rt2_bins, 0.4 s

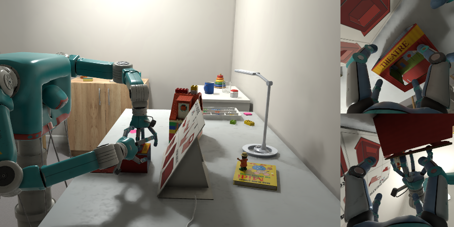R 484 -132 136, 36 93 -11, -42 26 87, 113, tips 0 -63 123, 63 0 123, 0 63 123, -63 0 123. L 478 -24 99, 3 2 -100, -3 -100 -2, 107, tips 0 60 123, 60 0 123, 0 -60 123, -61 0 123. Base. Camera 644 -1297 538, -4 97 -23, 100 4 2

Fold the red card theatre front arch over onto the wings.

0 132 136 125 129 128 130 26 128 128 128 128 128 128 128 128 128 128 128 128 128 128 128 128 128 128 38 128 128 129 128 128 128 128 128 128 128 128 128 128 128 128
